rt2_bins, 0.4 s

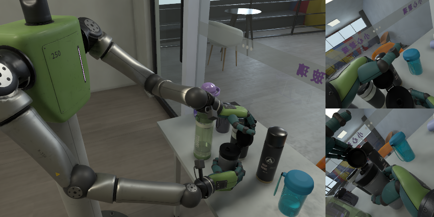R 646 57 95, 3 98 -18, 100 -3 0, 57, tips 15 10 125, 21 82 126, 4 82 125, -12 82 122, -27 81 109. L 690 88 206, 40 -1 -92, -86 -34 -38, 0, tips 111 -53 54, 21 -67 125, 4 -67 125, -13 -68 121, -27 -71 109. Camera 585 -610 716, -22 82 -52, 97 25 -2

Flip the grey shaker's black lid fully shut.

0 128 128 128 128 128 128 149 128 132 127 128 125 127 128 125 127 128 128 128 128 126 128 104 111 142 128 128 128 254 128 128 127 128 128 128 128 128 128 128 128 128 128 128 128
